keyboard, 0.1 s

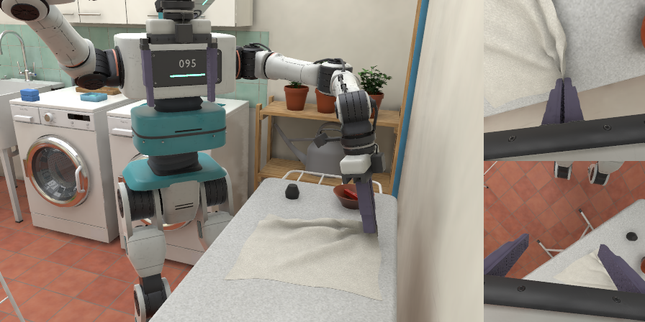R -131 179 889, 0 100 0, 91 0 42, 128. L 280 424 760, 21 97 -13, 50 0 87, 3. Camera 1345, 0 35 94, 100 -1 0

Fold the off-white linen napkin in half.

L> z40
